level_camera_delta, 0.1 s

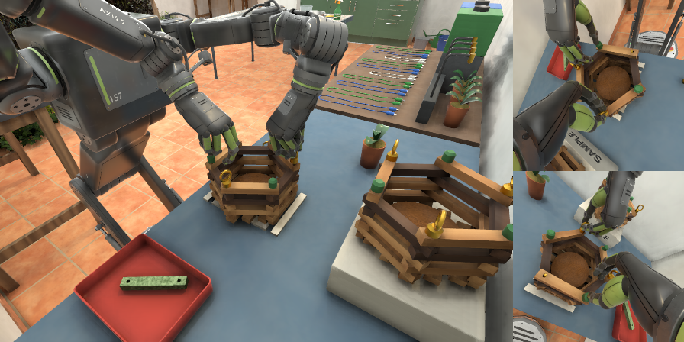R -92 334 488, -1 100 0, 83 1 -55, 34, tips 15 23 125, 24 71 126, 7 72 126, -10 40 66, -21 39 60. L 72 330 493, 30 94 13, 87 -33 37, 2, tips 15 -37 124, 24 -54 126, 7 -54 125, -10 -43 56, -22 -42 51. Base. Camera 482, -2 62 78, 100 3 0

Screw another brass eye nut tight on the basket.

R499508500499500500499t503500501i500500500r500500500l500500500 L501500500500511500498t499500500i499500500m499500500r500500500l500500500 B500500500
